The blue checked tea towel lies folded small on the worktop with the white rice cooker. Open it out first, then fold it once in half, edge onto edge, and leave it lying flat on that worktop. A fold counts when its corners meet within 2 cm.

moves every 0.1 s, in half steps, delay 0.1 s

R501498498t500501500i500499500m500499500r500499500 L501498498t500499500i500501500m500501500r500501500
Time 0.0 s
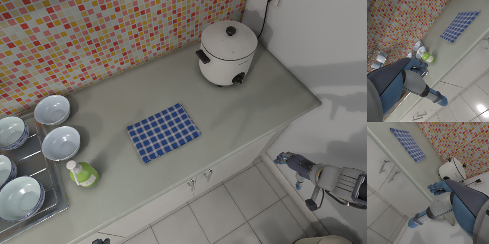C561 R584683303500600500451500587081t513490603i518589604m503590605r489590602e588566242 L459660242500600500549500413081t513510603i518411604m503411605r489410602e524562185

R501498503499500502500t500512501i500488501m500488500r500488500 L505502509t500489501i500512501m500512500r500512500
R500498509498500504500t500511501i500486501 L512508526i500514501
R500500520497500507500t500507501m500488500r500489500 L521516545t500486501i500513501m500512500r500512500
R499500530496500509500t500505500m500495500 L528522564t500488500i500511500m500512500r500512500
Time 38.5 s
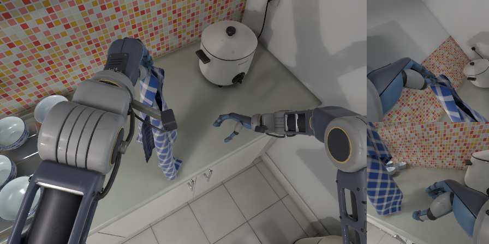C561 R536688343430562463453500588057t513505605i518574605m503574605r490575602e583595291 L484582325515580558506557418000t512466604i518458606m504460606r489462603e464584200

R533504486500506500500 L511498481502464501500
R533504486500506500500e508494497 L511498481503462499500
R530504483500506500500 L513498482504462500500
R525504483500506500500 L513498482504462502500
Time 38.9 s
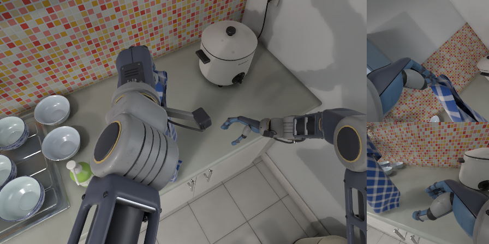C561 R543690340429561466457500590057t513505605i518574605m503574605r490575602e586594291 L486582322499579561527559424000t512466604i518458606m504460606r489462603e486564192

R524504480500508500500 L516496483502464501500
R523504480500508500500 L518496484503464499500
R518502480501506498500 L517496486502462501500
R516502479500506500500 L519496487503462503500
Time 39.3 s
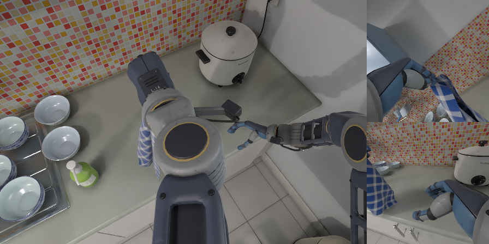C561 R548691337427562470462500592057t513505605i518574605m503574605r490575602e588593290 L488582319484578560544560433000t512466604i518457606m504461606r489462603e508554191

R515504476500506500500 L519496487504462502500
R514504474500506500500 L520496490502462501500
R512504475500506500500 L521498492501464503500
R510504474500506500500 L520498494501464503500
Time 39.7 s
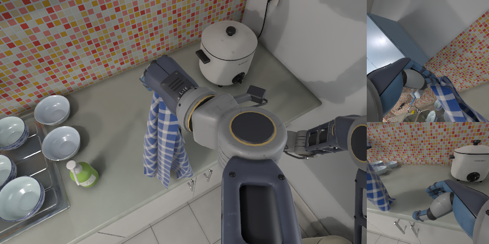C561 R551692332426562474467500594057t513505605i518574605m503574605r490575602e590591289 L491582317465577553562562452000t512466604i518457606m504461605r489462603e513554197

R506504472500506500500 L520498494501462503500
R504504469500506500500 L522498495501462503500
R502504468500506500500 L521498497501462503500m501512492
R501502470500506500500 L522498499501462503500
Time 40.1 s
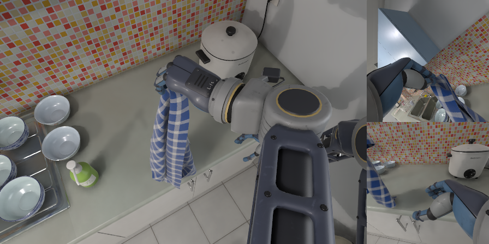C561 R553693326425562477471500596057t513505605i518574605m503574605r490575602e591590288 L495582316450576542571564471000t512465604i518457606m504462605r489462603e512557208

R499502473500506500500 L522498501500464504500i497526485
R498502475500506500500 L521498503498464504500
R499502478 L521498503499462502500
R499502482502502501500 L520500505501462503500e548536568
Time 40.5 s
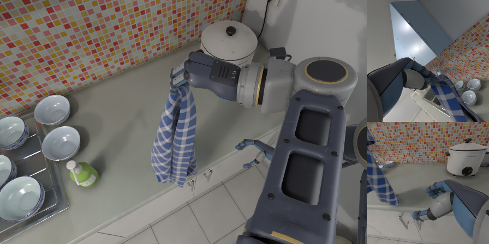C561 R553694321424562481476500597057t513505605i518574605m503574605r490575602e591589287 L500581316439574527575565491000t513465604i518457606m504462605r489462603e515564224

R500502487500502500500 L519498507500462504500e561536563
R499500488500502500500 L521496507498464504500e564540562
L516500508499468502500e567542555
R501498494 L514500509499472502500e576544546
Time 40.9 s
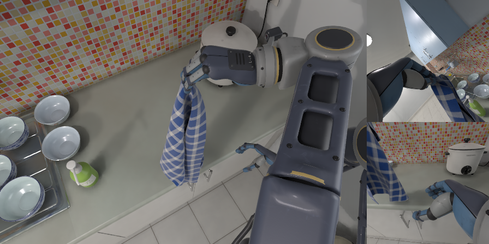C561 R553695318423562483478500598057t513505605i518574605m503574605r490575602e591589288 L504581317432573508574566513000t513465604i518457606m504462605r489462603e526572239

R500498496 L513498506499474502500e577548544
L511496505501478503500e564554543
R499498497 L505498504501480503500e551564548
R500498496 L505496503501482503500
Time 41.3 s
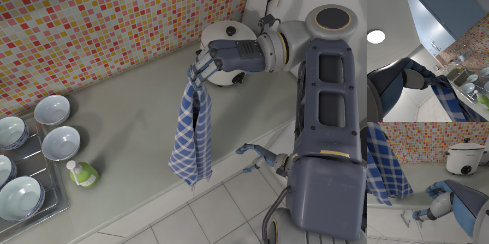C561 R553695318423562483478500598057t513505605i518574605m503574605r490575602e591589287 L506582319432573495570567525000t513465604i518456606m504462605r489462603e542582248

L509494500501488503500
L507496499
L503496497
L500498496499500502500
